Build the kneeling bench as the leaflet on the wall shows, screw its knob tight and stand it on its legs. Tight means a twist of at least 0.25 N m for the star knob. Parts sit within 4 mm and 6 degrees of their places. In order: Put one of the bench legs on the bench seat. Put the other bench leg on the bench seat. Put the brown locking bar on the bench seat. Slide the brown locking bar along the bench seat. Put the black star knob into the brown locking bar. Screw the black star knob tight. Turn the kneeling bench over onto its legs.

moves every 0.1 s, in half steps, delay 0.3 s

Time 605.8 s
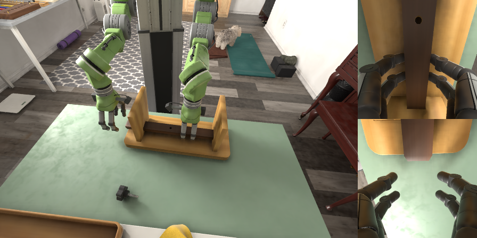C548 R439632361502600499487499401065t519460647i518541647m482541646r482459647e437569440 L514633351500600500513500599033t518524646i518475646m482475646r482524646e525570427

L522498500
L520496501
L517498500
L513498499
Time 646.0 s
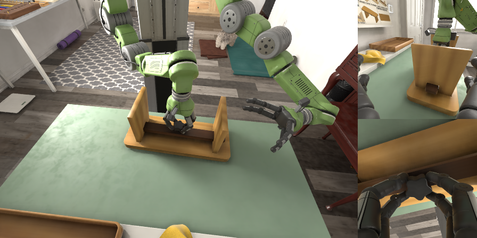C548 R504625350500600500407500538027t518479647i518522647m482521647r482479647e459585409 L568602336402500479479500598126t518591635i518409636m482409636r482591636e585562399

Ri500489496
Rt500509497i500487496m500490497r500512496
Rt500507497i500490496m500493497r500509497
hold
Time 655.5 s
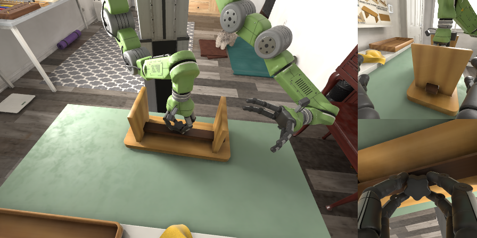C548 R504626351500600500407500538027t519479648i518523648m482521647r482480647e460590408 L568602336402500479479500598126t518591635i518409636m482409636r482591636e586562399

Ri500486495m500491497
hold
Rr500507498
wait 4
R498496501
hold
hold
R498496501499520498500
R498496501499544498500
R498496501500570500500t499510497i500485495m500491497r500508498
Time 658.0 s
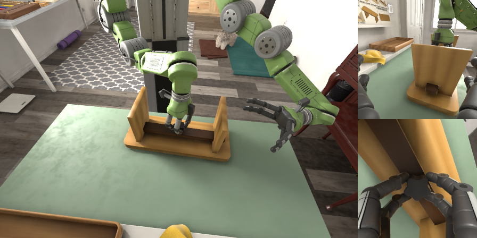C548 R504626351500600500564500577026t519480646i518521646m482517645r482483645e458581410 L568602336402500479479500598126t518591635i518409636m482409636r482591636e586562399

R499496503500602500500
R499496503500600500500e498468501 Le500504500
R499496503499600498500
R499496503499600498500e500486500
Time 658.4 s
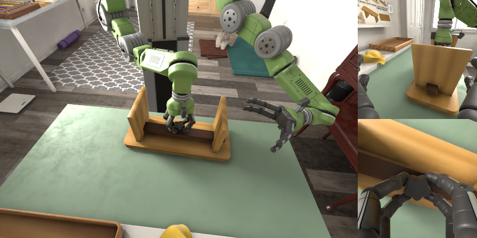C548 R504626351499600500599501512026t519479646i518521646m482517645r482483645e458577411 L568602336402500479479500598126t518591635i518409636m482409636r482591636e586562399

R499496503500602500500
R499496503500602500500e501494497
R499496503499602498500
R501496502499600498500e501502497
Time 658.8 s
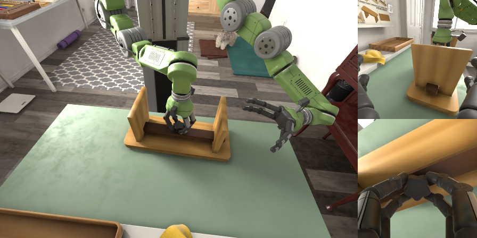C548 R504626351500600500581500442026t519479646i518521646m482517645r482483646e457572412 L568602336402500479479500598126t518591635i518409636m482409636r482591636e586562399

R501496502500600500500
R501496502500600500500e503500497
R501496502499600498500e501504497
R501496502497602499500
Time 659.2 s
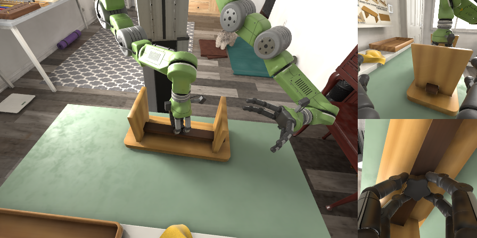C548 R504626351500600500520500402025t519479646i518521646m482517645r482483646e457571412 L568602336402500479479500598126t518591635i518409636m482409636r482591636e585562399

R501496502498598501500e501498497
R500496500500580500500e503506497
R498496501499558498500
R498496501499532498500
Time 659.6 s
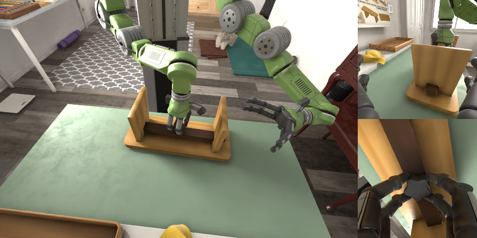C548 R504626351500600500448500415026t519479646i518521646m482517645r482483646e457571412 L568602336402500479479500598126t518591635i518409636m482409636r482591636e585562399

Ri500480492m500489496
hold
hold
Rt500507497i500490496m500494498r500506498
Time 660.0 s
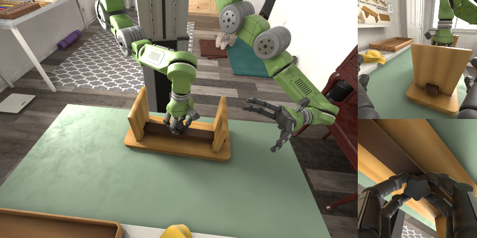C548 R504626351500600500421500439026t519479646i518521646m482517645r482483646e457571412 L568602336402500479479500598126t518591635i518409636m482409636r482591636e585563399

Rt500499500i500499500m500499500r500501500
Ri500501500m500501500r500499500
Rt500499500i500501500m500501500r500499500
Rt500498500i500502500m500502500r500498500
Rt500498500i500502500m500503500r500497500
Rt500492500i500508500m500511500r500489500
Rt500490500i500510500m500516500r500484500
Ri500508500m500514500r500487500
R497500503m500506500r500495500
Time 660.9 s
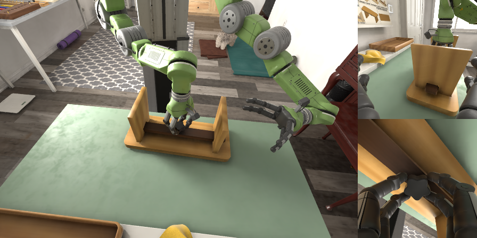C548 R504626351501600500421500439032t519476647i518524647m482521646r482479646e457571412 L568602336402500479479500598126t518591635i518409636m482409636r482591636e585563399

hold
Rm500499501
hold
hold
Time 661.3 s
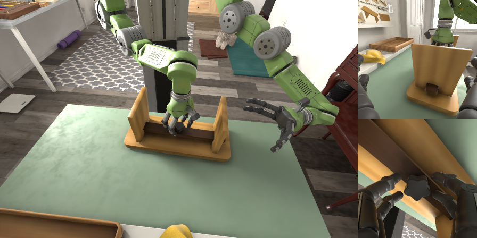C548 R504626351500600500421500438051t519466647i518534647m482535646r482465646e457571412 L568602336402500479479500598126t518591635i518409636m482409636r482591636e585563399

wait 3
R496500501
hold
hold
R499500503
R499500503500498500500
R498498501500478500500
R498498501500454500500
R498500501500424500500
R498500501500404500500
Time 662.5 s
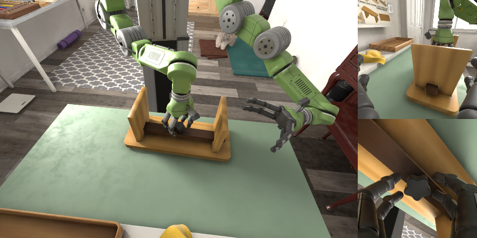C548 R504626351500600500422500438052t519466647i518534647m482534647r482466646e457571412 L568602336402500479479500598126t518591635i518409636m482409636r482591636e585563399

R496498501500394500500
R498498501500392500500
R499498503500390500500
R499498503500390500500
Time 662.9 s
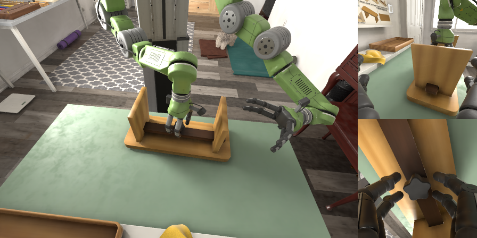C548 R504626351500600500462500407052t519466647i518534647m482534647r482466646e457573411 L568602336402500479479500598126t518591635i518409636m482409636r482591636e585563399

R496498501500392500500
R498500501500392500500
R498500501500392500500
R498498501500392500500
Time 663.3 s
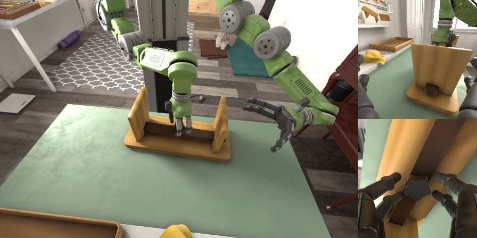C548 R504626351500600500541500409052t519466647i518534647m482534647r482466646e457576411 L568602336402500479479500598126t518591635i518409636m482409636r482591636e585563399

R496498501500392500500
R497500503500390500500
R499500503500390500500
R498498501501392502500
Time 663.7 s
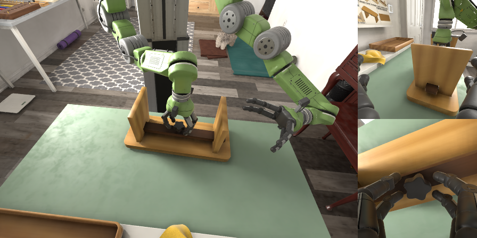C548 R504626351500600500594500466052t519466647i518534647m482534647r482466646e458579411 L568602336402500479479500598126t518591635i518409636m482409636r482591636e585563399

R496498501501392502500
R498498501500392500500
R498500501500392500500
R499498503500392500500
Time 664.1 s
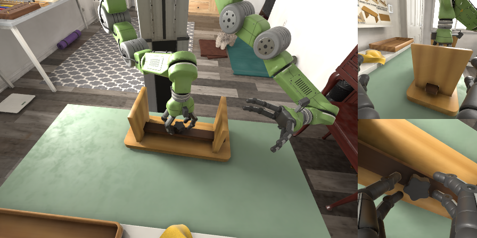C548 R504626351499600500590501544052t519466647i518534647m482534647r482466646e458582410 L568602336402500479479500598126t518591635i518409636m482409636r482591636e585563399

R497498503500392500500e501502497
R498498501500392500500
R496500501500392500500e501498497
R496500501500392500500
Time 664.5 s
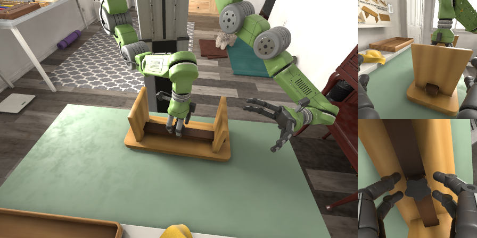C548 R504626351499600500540501592052t519466647i518534647m482534647r482466646e459585409 L568602336402500479479500598126t518591635i518409636m482409636r482591636e585563399

R496500501500390500500e501500497
R498498501500394500500
R499498503500414500500
R499500503500438500500
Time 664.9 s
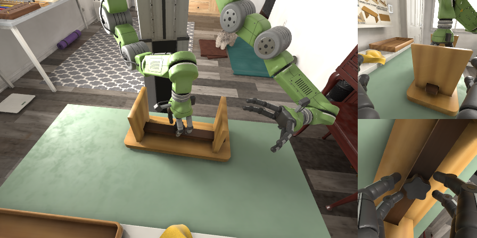C548 R504626351500600500453500588052t519466647i518534647m482534647r482466646e459585409 L568602336402500479479500598126t518591635i518409636m482409636r482591636e585562399

R498500501500466500500
hold
hold
Rt499503500i500497500m500497500r500502500
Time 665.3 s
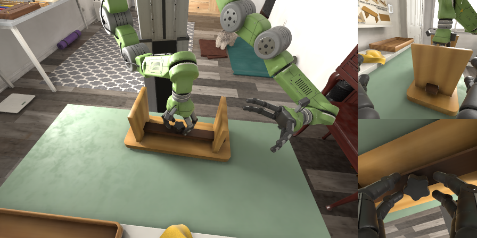C548 R504626351499600500409500542052t519466647i518534647m482534647r482466646e459587409 L568602336402500479479500598126t518591635i518409636m482409636r482591636e585562399

Rt499508500i500492500m500491500r500508500
Rt500512500i500488500m500488500r500512500
Rt500512500i500488500m500487500r500512500
Rt500512500i500488500m500487500r500511500
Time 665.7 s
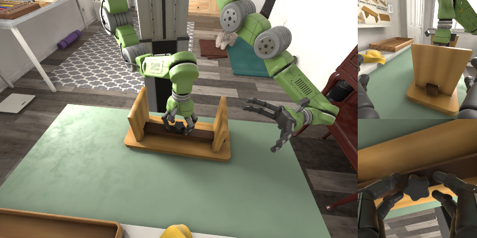C548 R504626351500600500407500538049t518468647i518533647m482533647r482467646e459587409 L568602336402500479479500598126t518591635i518409636m482409636r482591636e585562399

Rt500505500i500499500m500499500r500510501
Rt500502499i500497499m500496499r500501500
Rt500507497i500489496m500488496r500507497
Rt500512495i500480493m500480492r500514493
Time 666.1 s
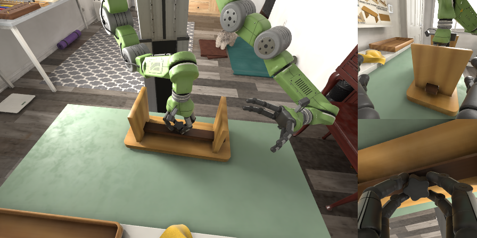C548 R504626351500600500407500538027t518480648i518522648m482522648r482479647e459587409 L568602336402500479479500598126t518591635i518409636m482409636r482591636e585562399

Rt500515494i500476491m500476490r500519492
Ri500478491m500478491
Ri500479492
Rm500479492
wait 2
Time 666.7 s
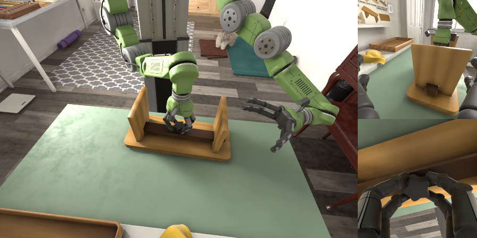C548 R504626351499600500407500538024t519481646i518521647m482520647r482481646e459587409 L568602336402500479479500598126t518591635i518409636m482409636r482591636e585562399

hold
R498496501499520498500
R498496501499542498500
R499496503500566500500
R499496503500584500500
R498498501500592500500
R498498501500594500500
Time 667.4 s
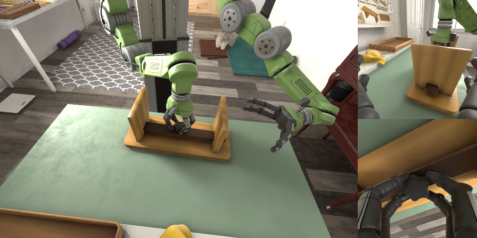C548 R504626351500600500417500556024t519481646i518521647m482520647r482481646e459586409 L568602336402500479479500598126t518591635i518409636m482409636r482591636e585562399

R498496501500596500500
R498498501500594500500
R498498501500594500500
R496498501498594501500
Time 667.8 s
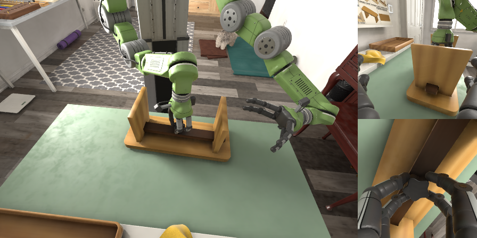C548 R504626351500600500471500596024t519481646i518521647m482520647r482481646e458583410 L568602336402500479479500598126t518591635i518409636m482409636r482591636e586562399

R496498501498594501500
R496498501499594498500
R496498501499594498500
R496498501500590500500
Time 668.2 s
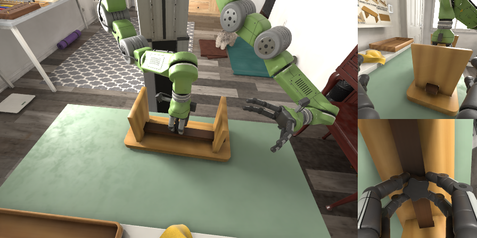C548 R504626351499600500539501592024t519481646i518521647m482520647r482481646e458579411 L568602336402500479479500598126t518591635i518409636m482409636r482591636e585562399

R496496501500574500500
R496498501500554500500
R496498501500530500500
hold
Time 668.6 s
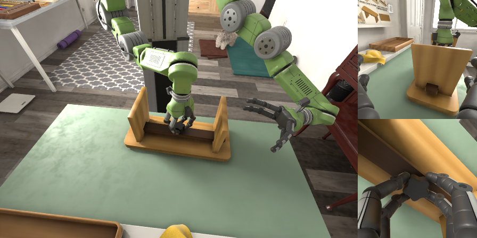C548 R504626351500600500588500548024t519481646i518521647m482520647r482481646e457576411 L568602336402500479479500598126t518591635i518409636m482409636r482591636e585562399

hold
R496496501500518500500
R496496501500542500500
R496498501498566501500
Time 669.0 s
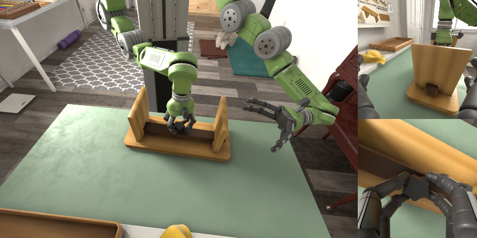C548 R504626351500600500595500530024t519481646i518521647m482520647r482481646e457574411 L568602336402500479479500598126t518591635i518409636m482409636r482591636e585562399

R496498501498582501500e500496500
R494498502500592500500
R494498502500594500500
R494498502500594500500e500492500
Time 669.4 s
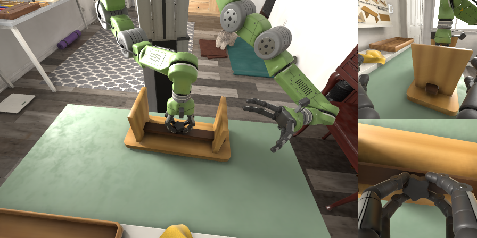C548 R504626351499600500600501495024t519481646i518521647m482520647r482481646e457573411 L568602336402500479479500598126t518591635i518409636m482409636r482591636e585562399

R497498503500594500500
R497498503500594500500e501502497
R497498503500594500500
R497498503500594500500e502500499
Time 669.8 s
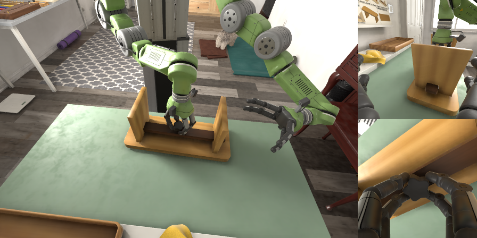C548 R504626351500600500573500432024t519481646i518521647m482520647r482481646e457571412 L568602336402500479479500598126t518591635i518409636m482409636r482591636e585562399

R497498503500594500500e501502497
R497498503500594500500i501479492m501480492r501518492e501504497
R497498503500594500500e501502497
R499498503500594500500
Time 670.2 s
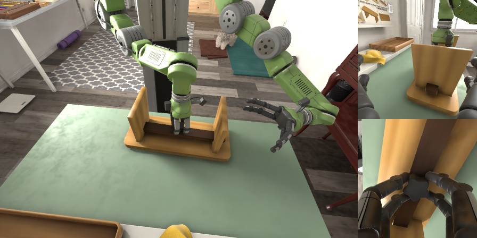C548 R504626350500600500521500402024t519481646i518521647m482520647r482481646e457571412 L568602336402500479479500598126t518591635i518409636m482409636r482591636e585563399

R499498503500592500500
R499496503500576500500
R499496503500554500500
R499496503500530500500i501479492m501480492r501518492
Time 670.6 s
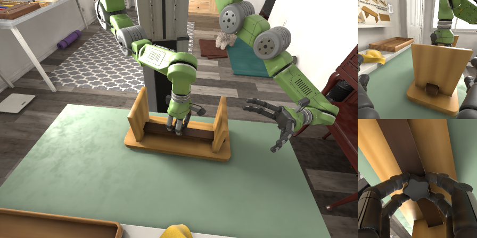C548 R504626350500600500446500416024t519481646i518521647m482520647r482481646e457571412 L568602336402500479479500598126t518591635i518409636m482409636r482591636e585563399

Ri501479492m501480492r501518492e502520499
Ri501479492m501480492r501518492e502522499
Ri501479492m501480492r501518492
Ri501479492m501480492r501518492
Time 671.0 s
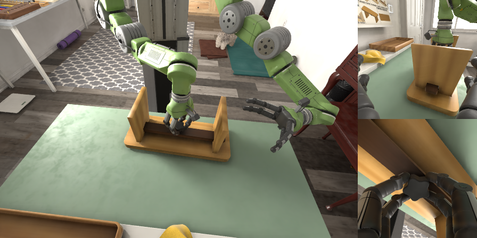C548 R504626350500600500421500438024t519481646i518521647m482520647r482482646e457568412 L568602336402500479479500598126t518591635i518409636m482409636r482591636e585563399

Rt499511496i501484495m501485495r501514495
Rt500504499i500494499m500495499r500505499
Rt500499500i500501500m500501500r500499500
R499498503t500499500r500499500
Rt500498499i500501499m500501499r500498499
Rt500498500i500501500m500501500r500498500
Rt500494500i500504500m500505500r500494500
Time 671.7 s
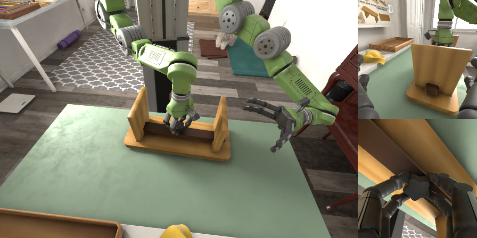C548 R504626351500600500421500439026t519480647i518522647m482521647r482481646e457570412 L568602336402500479479500598126t518591635i518409636m482409636r482591636e585563399

Rt500489500i500511499m500511499r500489500
Rt500489500i500512499m500514499r500489500
Ri500506499m500508499
Ri500501500m500502500
Rr500498500
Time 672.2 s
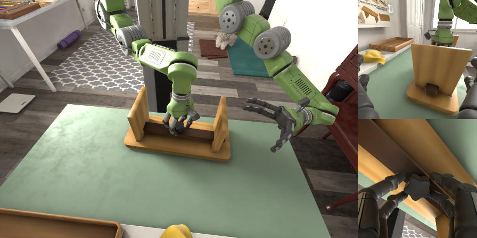C548 R504626351500600500421500439044t519471646i518531647m482530647r482472646e457570412 L568602336402500479479500598126t518591635i518409636m482409636r482591636e585563399

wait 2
R498498501500478500500
R496498501500452500500
R497500503500424500500
R497500503500404500500
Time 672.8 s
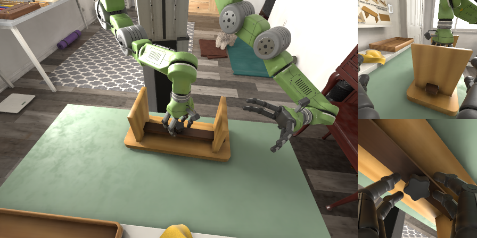C548 R504626351500600500421500438052t519466646i518534646m482535646r482466646e457570412 L568602336402500479479500598126t518591635i518409636m482409636r482591636e585563399

R498500501499394498500
R498498501499390498500
R498498501500390500500
R501498502500392500500
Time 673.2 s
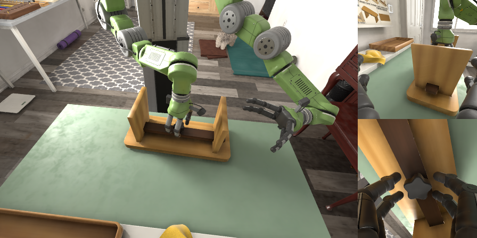C548 R504626351500600500462500408052t519466646i518534646m482534646r482466646e457572412 L568602336402500479479500598126t518591635i518409636m482409636r482591636e585563399

R499500503500392500500
R496500501500392500500
R498498501500390500500
R498498501500392500500
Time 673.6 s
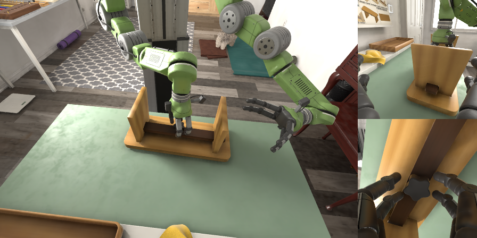C548 R504626351500600500540500409052t519466646i518534646m482534646r482466646e457576411 L568602336402500479479500598126t518591635i518409636m482409636r482591636e585563399

R498498501500392500500
R496500501500390500500
R497500503500390500500
R499500503500392500500
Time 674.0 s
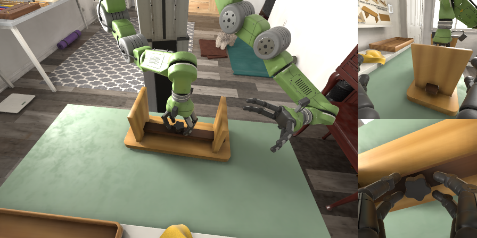C548 R504626351500600500594500466052t519466646i518534646m482534646r482466646e458579411 L568602336402500479479500598126t518591635i518409636m482409636r482591636e585563399

R498498501500392500500
R498498501500392500500
R498498501500390500500
R496500501498390501500
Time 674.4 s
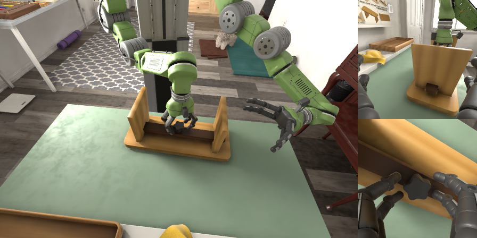C548 R504626351500600500590500544052t519466646i518534646m482534646r482466646e458582410 L568602336402500479479500598126t518591635i518409636m482409636r482591636e585563399

R498498501498392501500
R499498503500392500500e503502497
R499498503500392500500
R496500501500392500500e501500497
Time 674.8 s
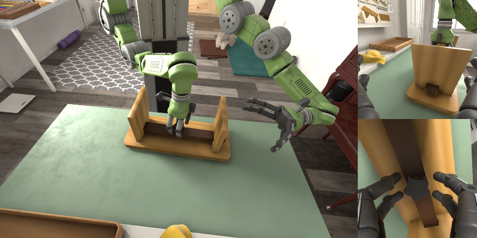C548 R504626351500600500530500595052t519466646i518534646m482534646r482466646e459585410 L568602336402500479479500598126t518591635i518409636m482409636r482591636e585563399

R496500501500392500500
R496500501500396500500
R498498501500414500500
R498498501500438500500
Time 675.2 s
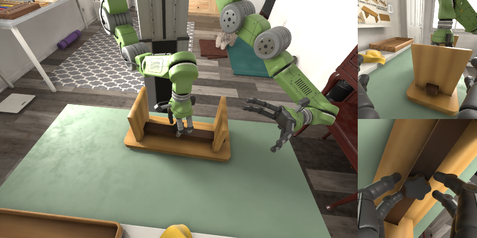C548 R504626351500600500461500592052t519466646i518534646m482534646r482466646e459586409 L568602336402500479479500598126t518591635i518409636m482409636r482591636e585562399

R499498503500466500500
R498498501
hold
hold
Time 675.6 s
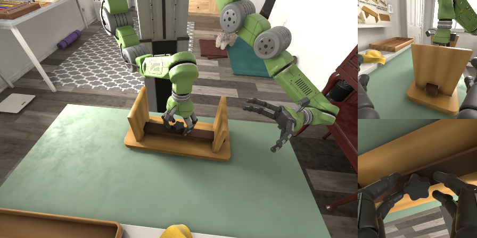C548 R504626351500600500409500542052t519466646i518534646m482534646r482466646e459587409 L568602336402500479479500598126t518591635i518409636m482409636r482591636e585562399

Rt499505500i500495500m500495500r500505500
Rt499511500i500489500m500489500r500511500
Rt500512500i500488500m500488500r500511500
Rt500512500i500488500m500488500r500511500
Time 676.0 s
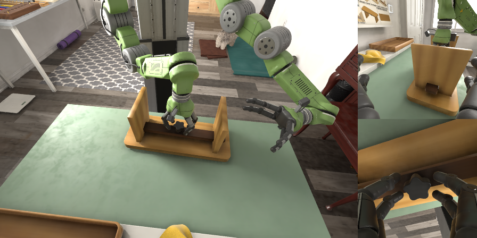C548 R504626350500600500407500538052t519466646i518534646m482534646r482466646e459588409 L568602336402500479479500598126t518591635i518409636m482409636r482591636e585562399

Rt500510500i500489500m500488500r500511500
Rt500501499i500497499m500497499r500502499
Rt500504497i500491496m500489495r500508496
Rt500510495i500484493m500482492r500516493
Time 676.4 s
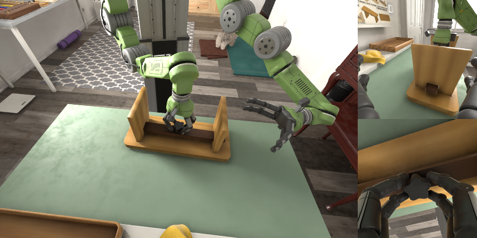C548 R504626350500600500407500538026t518480647i518522647m482523647r482479646e459588409 L568602336402500479479500598126t518591635i518409636m482409636r482591636e585562399

hold
Rr500516494
hold
hold
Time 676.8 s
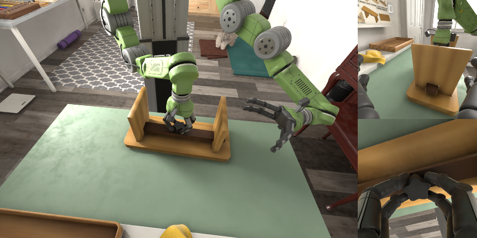C548 R504627350500600500407500538021t519482645i518519645m482521646r482480645e459588409 L568602336402500479479500598126t518591635i518409636m482409636r482591636e585562399

R499496503499518498500
R499496503499542498500
R499498503500566500500
R499496503500584500500
R499496503500592500500
R499498503500594500500
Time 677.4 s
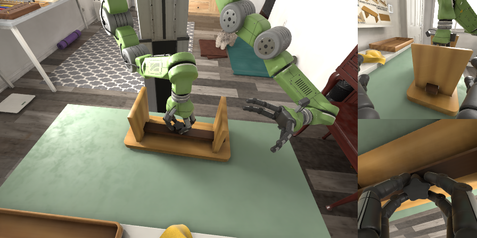C548 R504627351500600500411500546021t519482645i518519645m482521646r482480645e459587409 L568602336402500479479500598126t518591635i518409636m482409636r482591636e585562399

R499498503498596501500
R499498503498596501500
R498498501500594500500
R498498501499590498500
